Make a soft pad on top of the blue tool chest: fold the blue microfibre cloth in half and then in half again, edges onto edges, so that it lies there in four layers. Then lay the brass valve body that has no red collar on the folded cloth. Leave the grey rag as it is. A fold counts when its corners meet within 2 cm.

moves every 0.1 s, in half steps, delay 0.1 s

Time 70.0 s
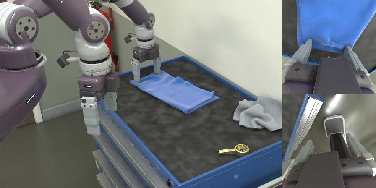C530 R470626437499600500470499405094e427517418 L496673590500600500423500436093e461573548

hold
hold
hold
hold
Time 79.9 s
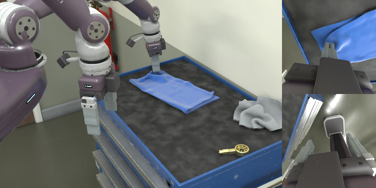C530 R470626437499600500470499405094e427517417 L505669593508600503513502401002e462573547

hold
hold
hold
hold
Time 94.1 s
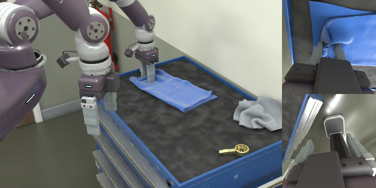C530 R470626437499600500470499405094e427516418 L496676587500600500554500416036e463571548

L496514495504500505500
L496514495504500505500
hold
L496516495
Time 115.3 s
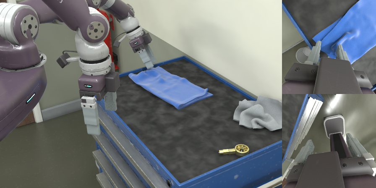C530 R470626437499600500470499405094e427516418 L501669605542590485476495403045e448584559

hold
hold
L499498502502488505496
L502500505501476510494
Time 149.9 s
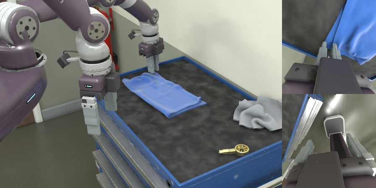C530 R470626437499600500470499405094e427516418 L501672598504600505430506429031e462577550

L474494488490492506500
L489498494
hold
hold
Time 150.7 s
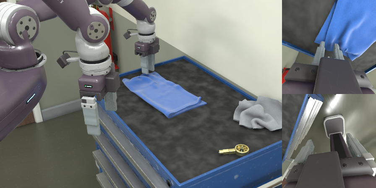C530 R470626437499600500470499405094e427516418 L497672596499600498435498424026e461577551

L500508500
L500508500
L500508500
L499508497
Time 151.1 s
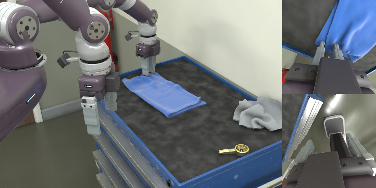C530 R470626437499600500470499405094e427516418 L497674596498600498435497424026e461582551

L496504498
L496504498
L496506498
L496506498
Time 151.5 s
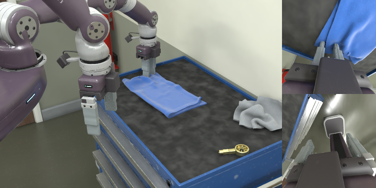C530 R470626437499600500470499405094e427516418 L497676596498600498435497424026e461584551

L496506498
L496498498
hold
hold
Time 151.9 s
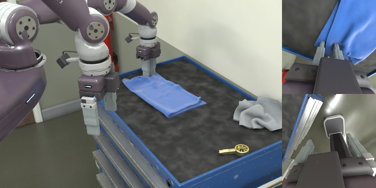C530 R470626437499600500470499405094e428516418 L497676596498600498435497424026e461584551

hold
hold
hold
L496500495500502500490
L493500492500502500490
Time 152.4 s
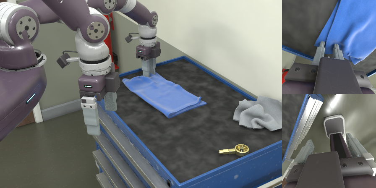C530 R470626437499600500470499405094e427516418 L497676596498600498435497424026e461584551

L491500491500500500490
L491498491
L490500490
L491500491500500500492
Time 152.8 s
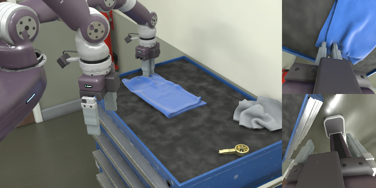C530 R470626437499600500470499405094e427516418 L496676595498600498434497425016e461582551

L491500491500500500492
L490500493
L492500493
hold
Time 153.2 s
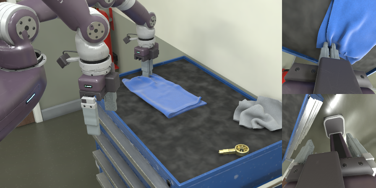C530 R470626437499600500470499405094e427516418 L495676594498600498434497425008e461579551

L497496496
L497492496
L496490498
L496488498
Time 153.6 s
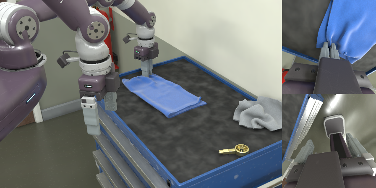C530 R470626437499600500470499405094e427516418 L495675594498600498434497425008e461578551

L496490498
hold
hold
hold
L498500499
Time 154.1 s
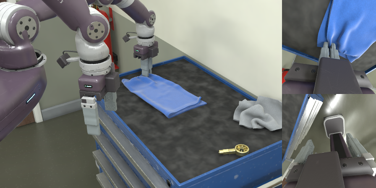C530 R470626437499600500470499405094e427516418 L495674594498600498434497425008e461577551

L498502499500500500505
L498502499
L499498502
hold
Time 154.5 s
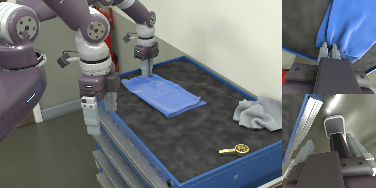C530 R470626437499600500470499405094e427516418 L495675594498600498434497425013e461578551

L498498499
hold
hold
L496492498
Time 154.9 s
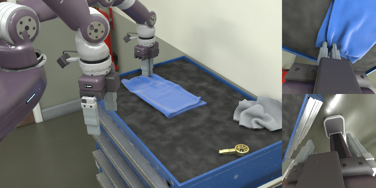C530 R470626437499600500470499405094e427516418 L495675594497600498434496425013e461579551

L496488498
L496490498
hold
hold
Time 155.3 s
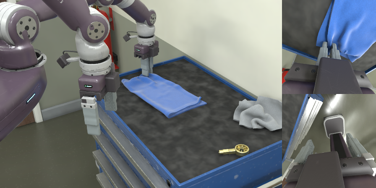C530 R470626437499600500470499405094e427516418 L495674594498600498434497425013e461577551

L498496499500500500503
hold
L498498499
L498498499
hold
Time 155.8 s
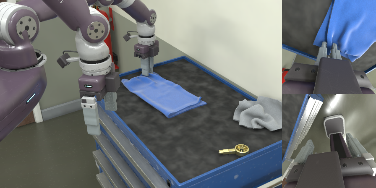C530 R470626437499600500470499405094e427516418 L496674594497600498434496425016e461578551

hold
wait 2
L496498495500500500493
L492500493500500500492
L492500493501500498495
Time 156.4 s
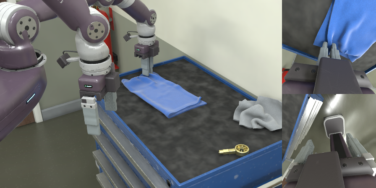C530 R470626437499600500470499405094e427516418 L496674594497600497434496425010e461578551

L492498493501500498495
hold
hold
hold
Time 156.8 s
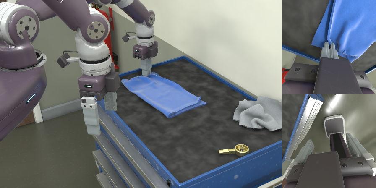C530 R470626437499600500470499405094e427516418 L495674593498600498434497425004e461576551

L496498498500500500490
hold
L504494502503504499500
L513490509505508496500
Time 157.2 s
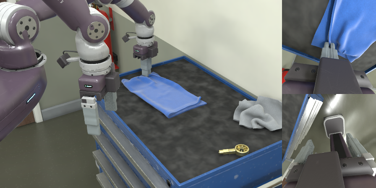C530 R470626437499600500470499405094e427516418 L495674593498600498434497425004e461576551

L521490516506512494500
L524494518508516493500
L524500518508516493500
L522502519508514493500
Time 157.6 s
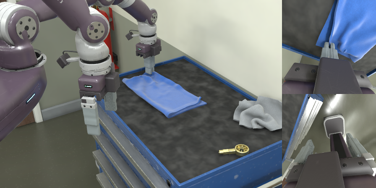C530 R470626437499600500470499405094e427516418 L499673597501600502428502430004e461578550

L515502515508510493500
hold
hold
hold
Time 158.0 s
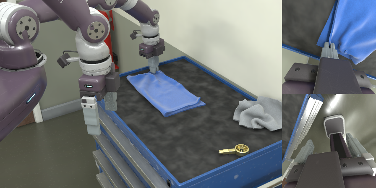C530 R470626437499600500470499405094e427516418 L503674600505600506424508436004e462581550

L496496498500502500500
L496492498
L494482494500506500500
L490470490499510502500
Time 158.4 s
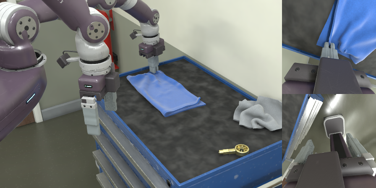C530 R470626437499600500470499405094e427516418 L503673600505600506423507436004e462580550

L484460487496512503500
L483458486495510504500
L484458487495508504500
L486460483496506503500
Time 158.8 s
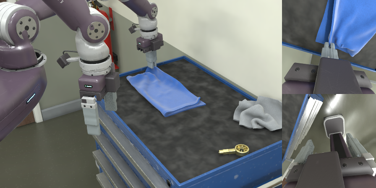C530 R470626437499600500470499405094e427516418 L500666598503600504419505442004e461572550

L487460482496504503500
L487462482495502504500
L488464484
L492470486496500503500
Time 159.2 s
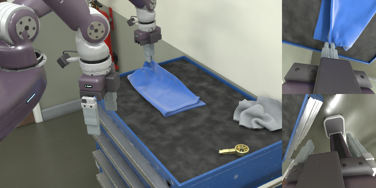C530 R470626437499600500470499405094e427516418 L498659595502600502417503444004e460563548

L493484492
hold
hold
hold
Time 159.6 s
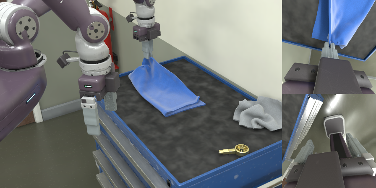C530 R470626437499600500470499405094e427516418 L497655593500600500417500444004e460560548

hold
hold
L508506507504504497500
L518516517505508496500
L523524520506508494500
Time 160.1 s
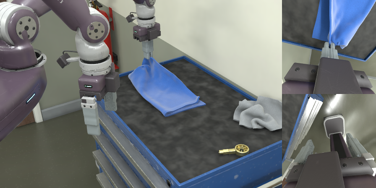C530 R470626437499600500470499405094e427516418 L498656593501600501417501445004e460561548

L523528521507506495500
L521532520507504495500
L516534516506502494500
L513536514508500493500
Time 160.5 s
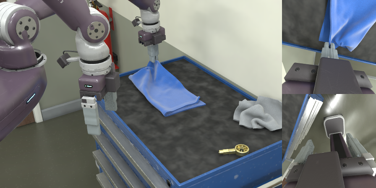C530 R470626437499600500470499405094e427516418 L503662598503600504414505449004e462571549

L510538515508500493500
L508536511508500493500
L506530510506500494500
L503518504
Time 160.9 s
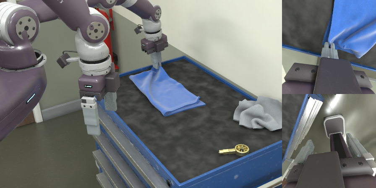C530 R470626437499600500470499405094e427516418 L506671601507599509415511449004e463580549

hold
hold
L496496498503500499500
hold
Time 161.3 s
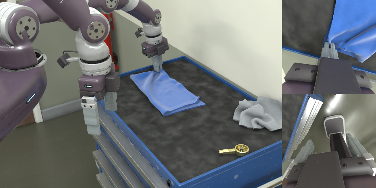C530 R470626437499600500470499405094e427516418 L507673602509599510415513449004e462583549

hold
L500502500
L502508501501500498518
L509506505
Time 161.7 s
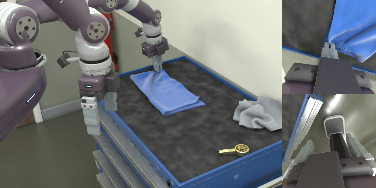C530 R470626437499600500470499405094e427516418 L507674602509599511415513449004e463583549

L512498507500500500524
L511494506
L507492504
L500480500
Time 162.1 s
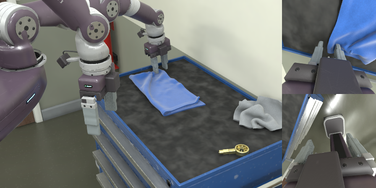C530 R470626437499600500470499405094e427516418 L509674604508599511415513449034e463591549

L491468495501502498506
L477460488
L465460481
L475472484
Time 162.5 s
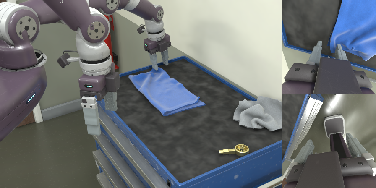C530 R470626437499600500470499405094e427516418 L508669603509599511415514449040e463581549

Re501502503 L489488492e500482504
hold
hold
hold
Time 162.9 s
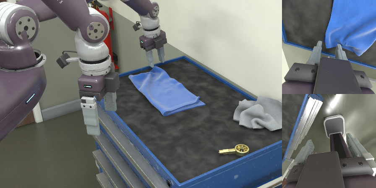C530 R470626437499600500470499405094e427516418 L505666601509599511415514449040e462573550

L497494494500498500503
L501484478498486499500
L509474459497476501500
L514474446497468501500
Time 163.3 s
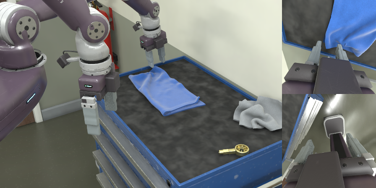C530 R470626437499600500470499405094e427516418 L506665600509599511417513446043e463571549

L515482440496464500500
L517490439496464500500
L516492441496464500504
L515494440496462500500
